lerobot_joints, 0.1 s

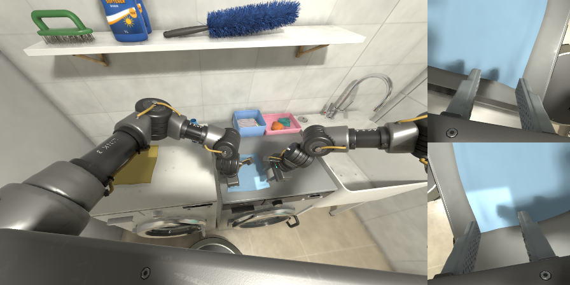R joints 90 39 -122 113 -45 -13 54, 468 -221 388, 10 23 -97, 97 20 15, 45. L joints 80 -3 -106 99 -68 -25 109, 435 -55 387, 19 -17 -97, -97 -20 -15, 42. Torso joints 866. Base. Head 5 50. Camera 128 7 1007, 64 6 -77, 9 -100 0
{"right_j1.pos": 89.6, "right_j2.pos": 39.5, "right_j3.pos": -121.7, "right_j4.pos": 112.7, "right_j5.pos": -45.1, "right_j6.pos": -12.8, "right_j7.pos": 54.5, "right_grip.pos": 41, "left_j1.pos": 79.6, "left_j2.pos": -2.5, "left_j3.pos": -105.9, "left_j4.pos": 98.6, "left_j5.pos": -67.7, "left_j6.pos": -25.2, "left_j7.pos": 109.1, "left_grip.pos": 38, "t1.pos": 865.6, "forward.pos": 0.0, "left.pos": 0.0, "turn_left.pos": 0.0, "pan.pos": 5.1, "tilt.pos": 49.9}

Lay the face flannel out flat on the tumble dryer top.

{"right_j1.pos": 90.9, "right_j2.pos": 37.6, "right_j3.pos": -120.9, "right_j4.pos": 108.4, "right_j5.pos": -46.6, "right_j6.pos": -7.6, "right_j7.pos": 54.3, "right_grip.pos": 38, "left_j1.pos": 81.4, "left_j2.pos": -1.3, "left_j3.pos": -105.5, "left_j4.pos": 95.8, "left_j5.pos": -66.1, "left_j6.pos": -20.7, "left_j7.pos": 105.4, "left_grip.pos": 38, "t1.pos": 864.6, "forward.pos": 0.0, "left.pos": 0.0, "turn_left.pos": 0.0, "pan.pos": 5.1, "tilt.pos": 49.9}
